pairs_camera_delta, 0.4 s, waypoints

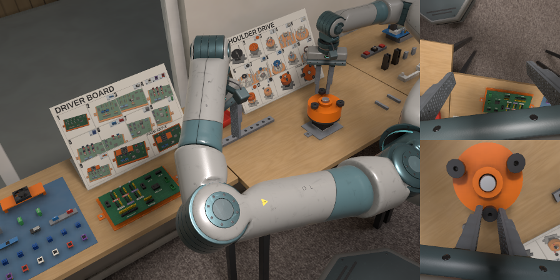R 408 -183 1531, 7 74 67, -98 -6 18, 27. L 22 19 1015, 8 75 66, -63 55 -55, 128. Base. Camera 1046, -8 -74 -66

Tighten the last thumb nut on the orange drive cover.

R: position x=+1 y=+0 z=+0 rotation rx=+2.4 ry=+23.9 rz=+21.3 grip=+15 | L: position x=+1 y=+0 z=+0 | base forward=+0 left=+0 turn_left=+0.0
